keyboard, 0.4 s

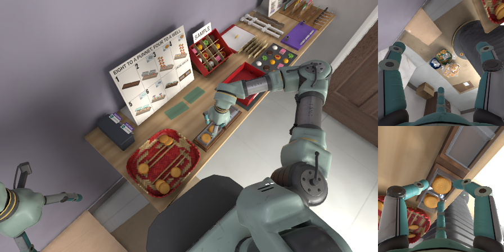R 154 814 507, -3 100 3, 76 5 -65, 57, tips 0 -37 147, 32 18 147, -32 18 147. L -327 579 80, 0 100 0, 77 0 63, 142, tips 0 82 147, 71 -41 147, -71 -41 147. Base. Camera 873, 4 85 53, 100 -5 0

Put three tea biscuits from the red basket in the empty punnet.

R> a11 r17 s7 e1
